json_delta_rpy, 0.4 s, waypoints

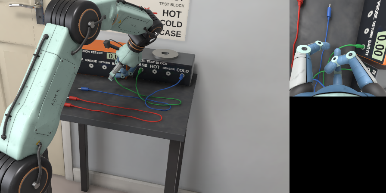R 551 81 866, 5 50 -87, 100 0 6, 18, tips 0 -30 141, -18 -10 95, 0 0 141. Camera -393 -497 1366, 80 38 -47, 46 -89 6

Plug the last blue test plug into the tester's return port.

{"arm": {"position": {"x": -41.4, "y": 89.2, "z": -30.1}, "rotation": {"roll": 1.2, "pitch": -0.7, "yaw": 18.9}, "thumb": {"thumb_x": 0.0, "thumb_y": -0.7, "thumb_z": -0.1}, "index": {"index_x": 0.1, "index_y": 0.1, "index_z": 0.6}, "middle": {"middle_x": -0.3, "middle_y": -0.5, "middle_z": -0.7}}}
